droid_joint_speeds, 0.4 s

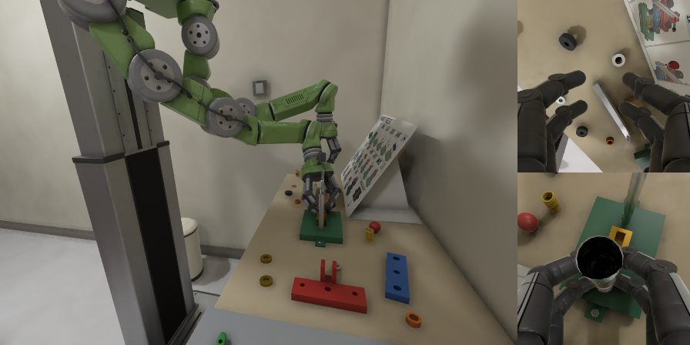R joints -48 30 15 38 9 -127 -109, 489 46 44, 23 -60 -76, -93 -36 0, 0, tips 18 -7 143, 18 5 142, -18 16 146, -18 -15 145. L joints 21 -13 65 54 131 134 -100, 473 351 107, 0 0 -100, 88 -48 0, 37, tips 19 26 146, 18 -27 147, -18 -26 147, -18 26 146. Torso joints 744. Base. Camera 513 -601 345, -30 91 -28, 95 29 -6

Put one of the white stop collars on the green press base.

[0.00, 0.00, 0.00, 0.00, 0.00, 0.00, 0.00, 0.85, 0.000, -0.049, 0.015, 0.000, 0.060, 0.020, 0.000, 0.062, 0.022, 0.000, -0.060, 0.022, 0.00, 0.00, 0.00, 0.00, 0.00, 0.00, 0.00, 0.71, 0.000, 0.000, 0.000, 0.000, 0.000, 0.000, 0.000, 0.000, 0.000, 0.000, 0.000, 0.000, 0.000, 0.000, 0.000, 0.000]
